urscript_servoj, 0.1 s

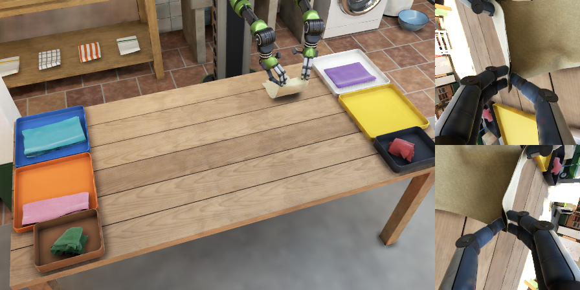R joints -10 42 38 3 -73 -23, 785 -55 145, 63 39 -68, 57 36 74, 0, tips 0 -11 145, 12 6 147, -12 4 147. L joints -9 40 43 3 -76 -22, 782 69 150, 64 -37 -68, -59 34 -74, 0, tips 0 9 145, 12 -6 147, -12 -4 147. Torso joints 757. Base. Camera 2161 -784 1393, -64 19 -74, 29 96 0
servoj([-0.1706, 0.7357, 0.6634, 0.0512, -1.2754, -0.3972]) # right
rq_move(255) # right
set_thumb([0.000, -0.011, 0.145]) # right
set_index([0.012, 0.006, 0.147]) # right
set_middle([-0.012, 0.004, 0.147]) # right
servoj([-0.1546, 0.6976, 0.7492, 0.0486, -1.3248, -0.3773]) # left
rq_move(255) # left
set_thumb([0.000, 0.009, 0.145]) # left
set_index([0.012, -0.006, 0.147]) # left
set_middle([-0.012, -0.004, 0.147]) # left
set_torso([0.757])
set_base([0.000, 0.000, 0.0000])

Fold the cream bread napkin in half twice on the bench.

servoj([-0.1735, 0.6791, 0.7457, 0.0478, -1.3010, -0.3921]) # right
rq_move(254) # right
set_thumb([0.000, -0.003, 0.142]) # right
set_index([0.012, -0.002, 0.144]) # right
set_middle([-0.012, -0.002, 0.144]) # right
servoj([-0.1570, 0.6481, 0.8173, 0.0461, -1.3436, -0.3737]) # left
set_thumb([0.000, 0.002, 0.142]) # left
set_index([0.012, 0.001, 0.144]) # left
set_middle([-0.012, 0.002, 0.144]) # left
set_base([0.000, 0.000, -0.0003])
